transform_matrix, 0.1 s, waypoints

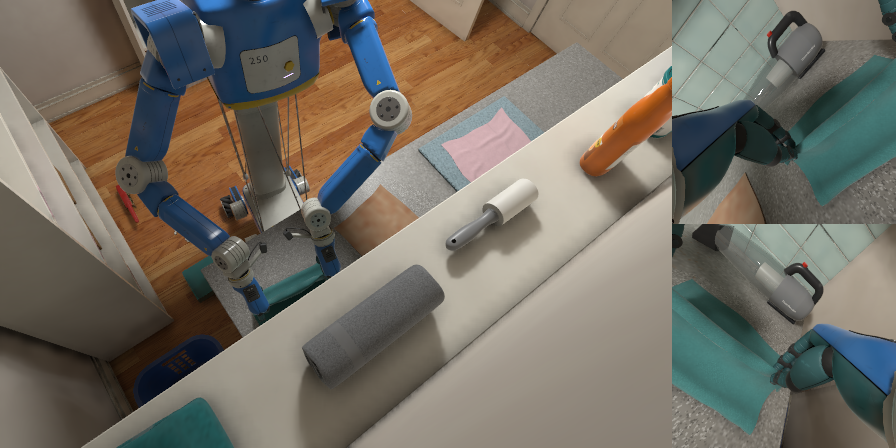R 617 -270 79, -1 -1 -100, 100 4 -1, 0, tips 16 38 125, 21 54 126, 5 51 124. L 605 -57 80, 0 0 -100, -100 -5 0, 0, tips 16 -39 125, 21 -53 126, 4 -52 125. Base. Camera 952 -282 1290, -36 24 -90, 44 89 6
right matrix: -0.040 0.999 -0.006 0.617 0.999 0.040 -0.006 -0.270 -0.005 -0.006 -1.000 0.079; gripper: 0.000; thumb: 0.016 0.038 0.125; index: 0.021 0.054 0.126; middle: 0.005 0.051 0.124
left matrix: 0.045 -0.999 -0.004 0.605 -0.999 -0.045 0.002 -0.057 -0.002 0.004 -1.000 0.080; gripper: 0.000; thumb: 0.016 -0.039 0.125; index: 0.021 -0.053 0.126; middle: 0.004 -0.052 0.125
base: 0.000 0.000 0.000

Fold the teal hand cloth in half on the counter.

right matrix: -0.039 0.999 -0.003 0.661 0.999 0.039 -0.003 -0.270 -0.003 -0.003 -1.000 0.034; thumb: 0.018 0.068 0.111; index: 0.019 0.034 0.117; middle: 0.005 0.044 0.121
left matrix: 0.042 -0.999 0.009 0.650 -0.999 -0.042 0.000 -0.057 0.001 -0.009 -1.000 0.035; thumb: 0.019 -0.069 0.111; index: 0.019 -0.035 0.117; middle: 0.005 -0.043 0.121
